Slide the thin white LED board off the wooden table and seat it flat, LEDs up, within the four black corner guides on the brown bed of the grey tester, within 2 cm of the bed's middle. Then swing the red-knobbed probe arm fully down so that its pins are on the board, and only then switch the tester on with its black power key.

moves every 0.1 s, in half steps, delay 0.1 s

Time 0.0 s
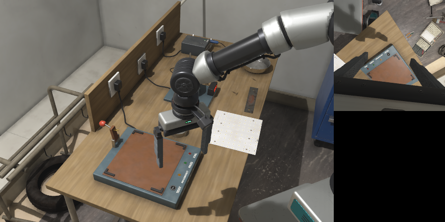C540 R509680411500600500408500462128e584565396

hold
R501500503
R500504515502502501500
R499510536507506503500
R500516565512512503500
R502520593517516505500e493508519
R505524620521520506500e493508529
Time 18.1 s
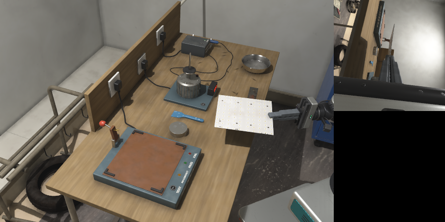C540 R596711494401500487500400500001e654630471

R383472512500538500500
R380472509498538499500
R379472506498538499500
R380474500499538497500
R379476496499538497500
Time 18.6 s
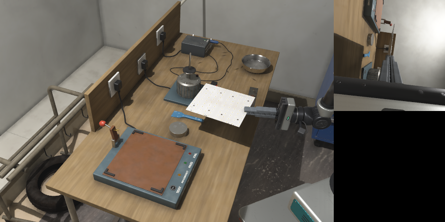C540 R570705496401501517499400501001e647618470

R381478490497538497500
R384482485496538499500
R384484478496538499500
R387486471496540499500
R389488465497540497500e399530510
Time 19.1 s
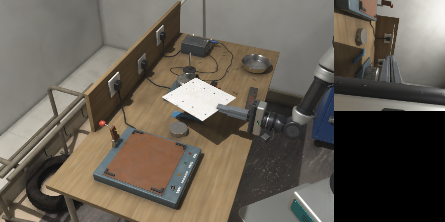C540 R544701494411504546497400504001e635615471

R392492458497538497500e386540507
R394496452494538498500
R397500445494538498500
R399502439494538498500
R404504432496538499500
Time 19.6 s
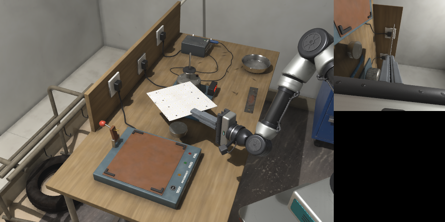C540 R519699485431509572496401509001e610625472

R408506428496538500500
R412510423494536500500
R415512420494536500500
R419514417494534500500
R423516412494534500500e365530385
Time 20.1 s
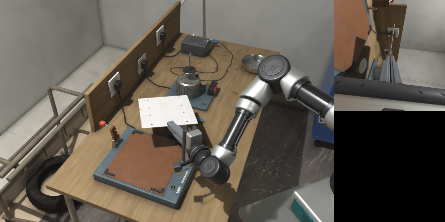C540 R499701469456514589499401515001e579643461

R425518411496534500500e363494361
R427514407495534502500e372484345
R429516406495534502500e396504343
R433520407492534503500e414524340
R440522417492530503500e434526345
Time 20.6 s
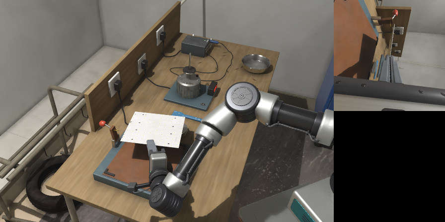C540 R482705449483519597504402520001e550647430

R449522428492526503500e452524353
R463522447495518502500e470522379
R473520464495512502500e481520407
R485516483
R493510495499502502500
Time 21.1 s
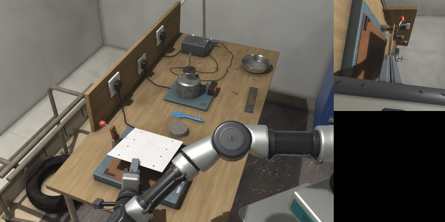C540 R471711434503525597510404524001e540653399

hold
R500502500
hold
hold
R499500502501498498500
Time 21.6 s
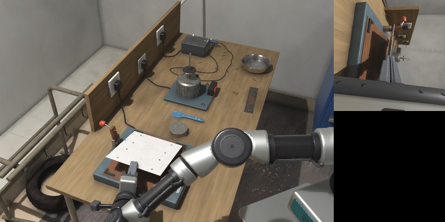C540 R471712433503526597511404525001e539654397

R500504500
R502508501
R504512501
R502512505
R503512508
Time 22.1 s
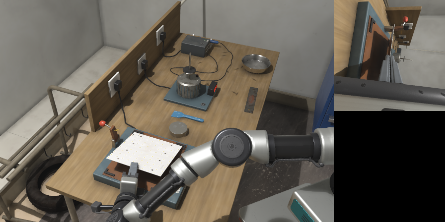C540 R471714433503526597510404526001e540655397

R503508508
R503504508
hold
R501500503500500500529
hold
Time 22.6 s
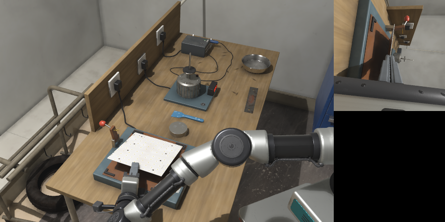C540 R471716435503526597510404525002e540655398

hold
hold
R500500500498500499500
R500504500492500503500
R500508500483500506500
R501512503472502511500
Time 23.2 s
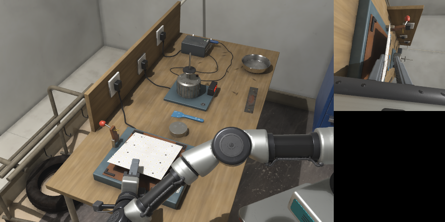C540 R471716435503528596511404527030e540655399

R501516503464502514500
R499520502459500516500
R500520500459500518500
R501520498459500518500
R501520498457500517500
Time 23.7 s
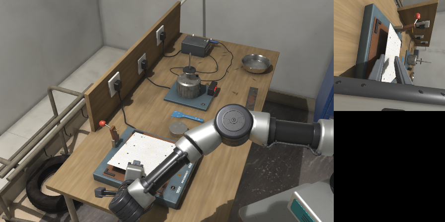C540 R471720435498552586520416551030e543647413

R500520500457500517500
R498518499459500516500
R499518497462500515500
R498516495467500513500
R495510490477500508500
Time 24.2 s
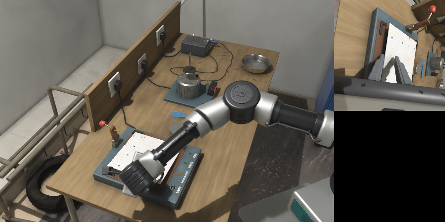C540 R471724434490575565530440574030e550642430

R493506484
R493502480496500500500
R493496480
R492482482
R492468482
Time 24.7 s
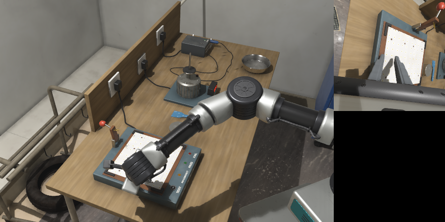C540 R470725431487581557532449580030e552642433

R494462487
R497464492e499488497
R500478496
R499490497
hold
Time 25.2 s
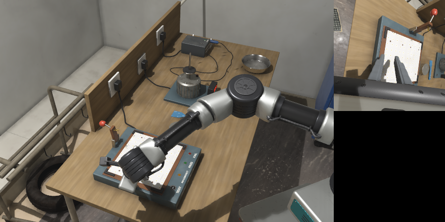C540 R469718428487581557532449580030e551639432

hold
hold
R496498509500500504500
R490496520498498510503
R480490540495496519500
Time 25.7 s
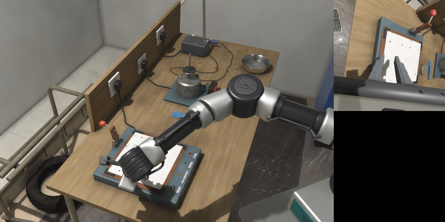C540 R468718429486581557533450580030e551639432

R470486555493494529504
R463480573490492537500
R458478580490490541503e567496580
R456474586490490543500e574508580
R456474586490490543500
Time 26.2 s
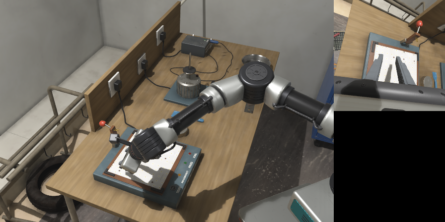C540 R461714443463578551539464585038e561637445

R456474586487490544500
R456474586489490545505
R456474586489490545500
R456472586490490543500
R457476582490490541500
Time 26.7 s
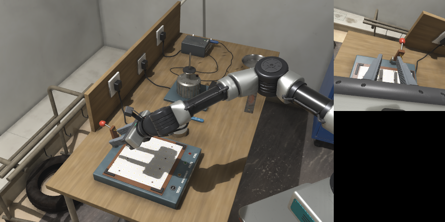C540 R451708462435565541542485590043e577641459

R456482573492490538500e543558523
R456496558494494528500
R457508545495496517505
R456516530498498510500
R462520521
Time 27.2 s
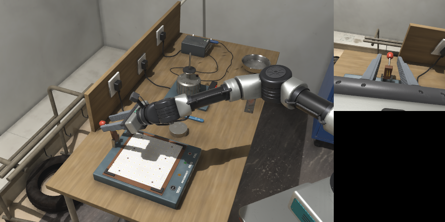C540 R441706476421551533538500592048e583651463

R471518514501500503497
R480512507
R490506505500500500500
hold
hold
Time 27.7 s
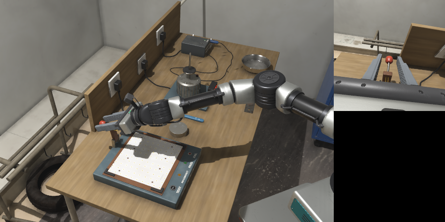C540 R436709479420550533538500592045e579654460

hold
R500500500500500500473
hold
hold
hold
hold
